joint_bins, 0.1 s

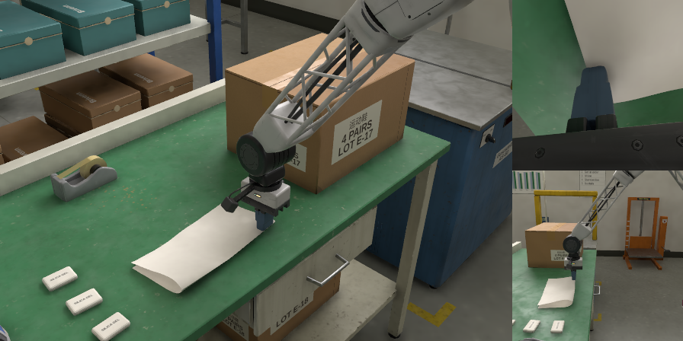R joints 3 26 8 110 0 37 82, 809 -35 22, 0 0 -100, 100 10 0, 0. Camera 138 693 786, 58 -61 -54, -72 -69 0

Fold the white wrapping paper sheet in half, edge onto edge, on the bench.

128 129 129 128 128 127 128 1
